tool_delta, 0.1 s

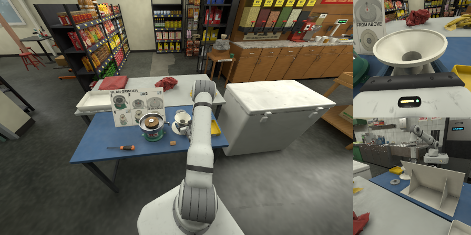R 44 706 690, -34 24 91, 94 0 35, 93. Camera 1558, 0 68 73, 100 0 0

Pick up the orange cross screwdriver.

R500501481500500500500
